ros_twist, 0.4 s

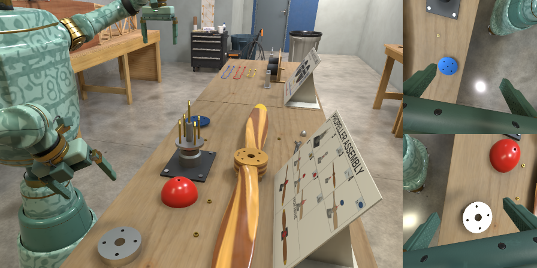R 428 -273 1025, 21 40 -89, 86 35 36, 110. L 391 321 1270, 0 0 -100, -100 0 0, 110. Base. Camera 822 -746 1433, -22 87 -44, 97 24 0

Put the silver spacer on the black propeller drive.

right_twist: {linear: {x: 0.092, y: -0.131, z: -0.148}, angular: {x: 1.04, y: 0.52, z: -1.32}}
right_gripper: {position: 0.110}
left_twist: {linear: {x: 0.000, y: 0.000, z: 0.000}, angular: {x: 0.00, y: 0.00, z: 0.00}}
left_gripper: {position: 0.110}
cmd_vel: {linear: {x: 0.000, y: 0.000}, angular: {z: 0.000}}
